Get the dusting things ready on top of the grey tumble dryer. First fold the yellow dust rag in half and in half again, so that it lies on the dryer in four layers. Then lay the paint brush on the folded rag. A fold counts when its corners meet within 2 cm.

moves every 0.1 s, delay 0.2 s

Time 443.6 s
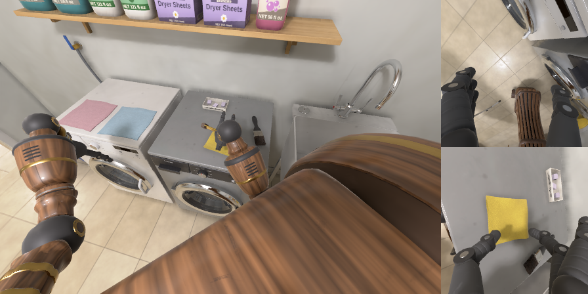C551 R501639379489578562532444576051t500465645i523602629m500534647r477603629e546639282 L366645343500600500586500550126t500576645i523426647m500426647r477426647e409602270

hold
Rm500501500
R503500502500502501500
R508500504499504503500t500498500m500502500
R514500508498508504500
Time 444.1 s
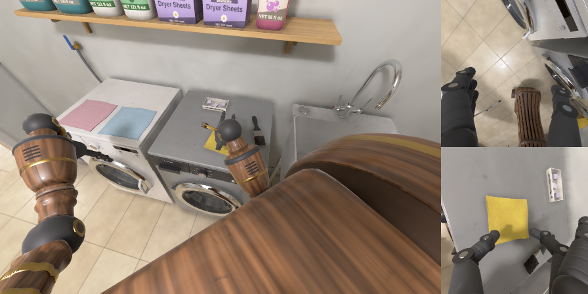C551 R501639379490578562532444576052t500464645i523602629m500534647r477603629e547638282 L366645343500600500586500550126t500576645i523426647m500426647r477426647e409602270

R521500512497513506500t500498500m500502500
R524500514496515507500t500497500m500503500
R525499514496516508500m500502500
R526499514497516508500t500496500m500503500
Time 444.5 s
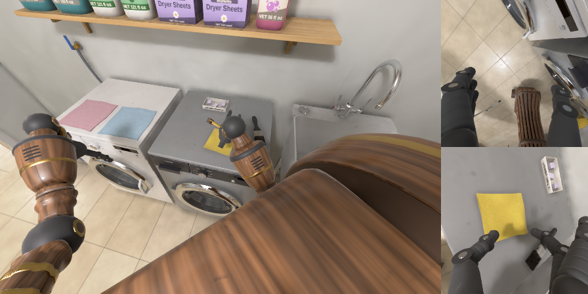C551 R508639384493580560548450572055t500463645i523602629m500536647r477603629e558636291 L366645343500600500586500550126t500576645i523426647m500426647r477426647e409602270

R526500515497516508500
R526500515496516508500t500496500m500504500
R526499515496516507500t500498500m500502500
R526500515496516507500t500496500m500504500
